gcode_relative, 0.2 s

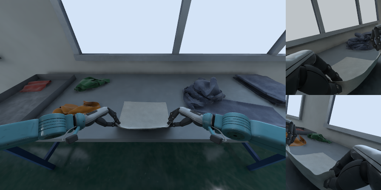R 456 -131 79, 3 60 -80, 85 41 34, 0, tips 16 39 125, 21 50 125, 5 51 126. L 457 124 78, 3 -61 -79, -85 41 -34, 0, tips 14 -40 124, 23 -51 126, 2 -47 124. Base. Head 0 40. Camera 197 0 469, 77 0 -64, 0 -100 0

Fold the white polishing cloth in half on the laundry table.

T1 G91 G1 X11.7 Y-0.6 Z6.8 A-0.1 B6.2 C-0.8 S0.0
T2 G91 G1 X11.2 Y0.3 Z6.6 A0.6 B6.6 C0.7 S0.0
